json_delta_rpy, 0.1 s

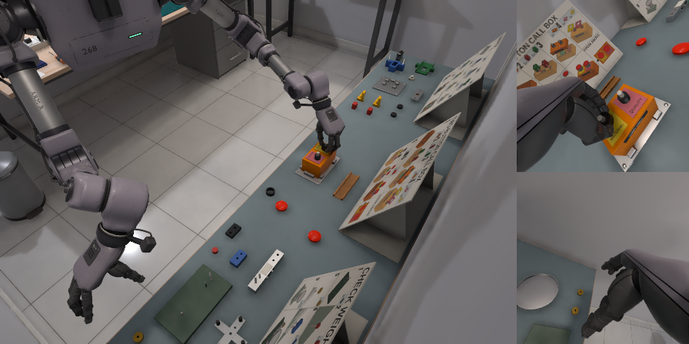R 562 -289 1039, 11 -1 -99, 5 -100 2, 96, tips 15 -12 123, 26 105 124, 5 106 125, -16 106 122, -40 102 103. L 410 503 885, 0 1 -100, -99 11 0, 24, tips 16 -28 124, 22 -65 125, 5 -67 126, -12 -42 56, -28 -40 51. Base. Camera 988 -228 1720, -55 41 -73, 62 79 -2

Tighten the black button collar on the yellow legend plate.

{"left": {"position": {"x": -0.6, "y": 0.3, "z": -0.3}, "rotation": {"roll": 0.0, "pitch": -0.1, "yaw": -9.4}, "grip": 0.09}}
